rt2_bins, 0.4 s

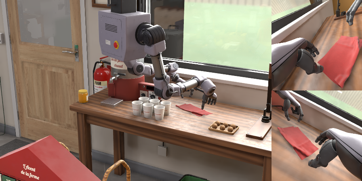R 539 -146 887, 2 27 -96, 90 41 14, 69, tips 15 5 124, 24 89 125, 5 89 125, -15 89 122, -36 87 109. L 599 98 869, -4 -25 -97, -88 47 -9, 43, tips 15 -18 125, 23 -76 126, 5 -75 125, -11 -40 66, -27 -37 59. Base. Camera -1329 -1942 1850, 56 77 -32, 81 -59 -1

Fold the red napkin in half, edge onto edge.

0 128 128 128 128 128 128 71 128 128 128 128 128 128 128 128 128 128 128 128 128 128 128 130 126 107 129 132 126 157 128 127 128 128 129 128 128 128 128 128 128 128 128 127 128 128 128 128
